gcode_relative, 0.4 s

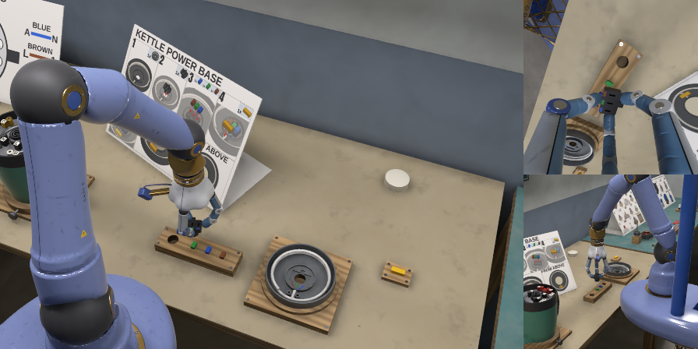R 398 11 105, 1 0 -100, 99 12 1, 30, tips 0 -23 146, 21 12 146, -20 8 145. Base. Camera -231 -458 1117, 60 30 -74, 45 -89 1

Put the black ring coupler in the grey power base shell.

G91 G1 X5.9 Y-49.2 Z0.8 A0.2 B-0.5 C-4.4 S14.8
